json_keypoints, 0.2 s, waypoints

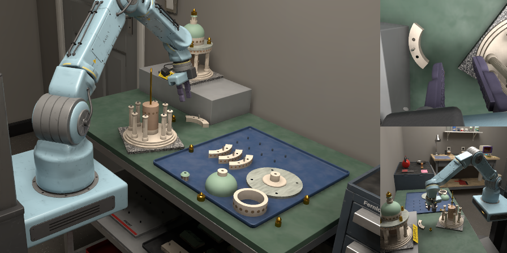R 625 172 130, 9 -25 -96, -94 -34 0, 35. Camera -429 -1001 729, 61 67 -42, 75 -66 5
{"arm": {"points": [614.6, 202.7, 246.1, 650.8, 181.3, 130.4, 599.4, 163.0, 130.6]}}

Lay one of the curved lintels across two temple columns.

{"arm": {"points": [637.3, 249.0, 224.9, 687.5, 225.7, 114.7, 640.7, 194.2, 114.5]}}
